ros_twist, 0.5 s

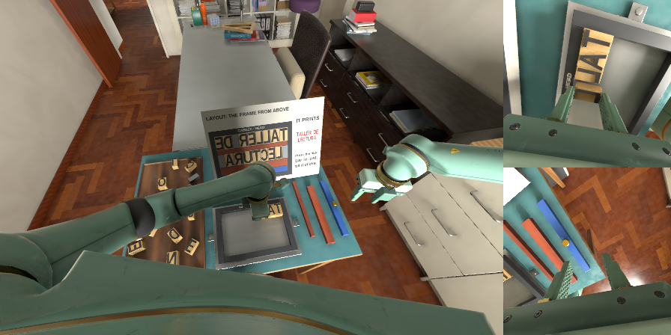R 404 -300 130, 0 0 -100, 0 -100 0, 50. L 347 25 54, 0 0 -100, -95 -30 0, 41. Base. Camera 114 9 654, 56 8 -83, 13 -99 0

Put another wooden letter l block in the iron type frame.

right_twist: {linear: {x: 0.000, y: 0.000, z: 0.000}, angular: {x: 0.00, y: 0.00, z: 0.00}}
right_gripper: {position: 0.050}
left_twist: {linear: {x: 0.010, y: -0.007, z: -0.027}, angular: {x: 0.00, y: 0.00, z: 0.00}}
left_gripper: {position: 0.031}
cmd_vel: {linear: {x: 0.000, y: 0.000}, angular: {z: 0.000}}
